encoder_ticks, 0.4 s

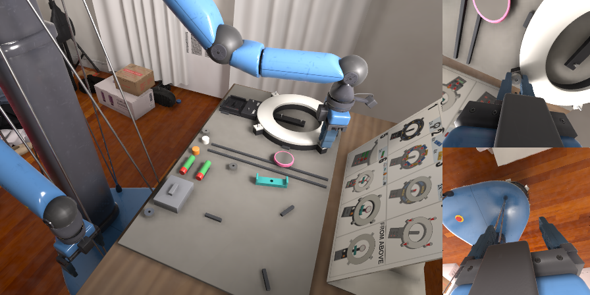R joints -2 -34 86 0 -52 2, 136 -214 553, 0 0 -100, 0 -100 0, 94. L joints 10 37 57 0 -94 -167, 636 317 816, 0 0 -100, -40 92 0, 21. Torso joints 659. Base. Camera 658 -408 1393, -32 65 -69, 88 47 3
2026,1662,3026,2048,1456,2070,94,2165,2465,2701,2048,975,149,21,659,0,0,2048

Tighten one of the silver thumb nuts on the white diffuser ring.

2026,1662,3026,2048,1456,2070,94,2165,2465,2701,2047,975,146,35,659,0,0,2048
